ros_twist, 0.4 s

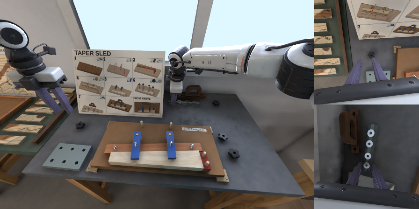R 641 -66 35, 27 -2 -96, -96 5 -27, 35. L 469 379 113, 0 0 -100, 5 -100 0, 35. Base. Camera 153 3 440, 74 3 -67, 3 -100 0

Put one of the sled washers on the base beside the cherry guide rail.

right_twist: {linear: {x: 0.007, y: 0.000, z: -0.031}, angular: {x: 0.00, y: 0.00, z: 0.00}}
right_gripper: {position: 0.035}
left_twist: {linear: {x: 0.000, y: 0.000, z: 0.000}, angular: {x: 0.00, y: 0.00, z: 0.00}}
left_gripper: {position: 0.035}
cmd_vel: {linear: {x: 0.000, y: 0.000}, angular: {z: 0.000}}
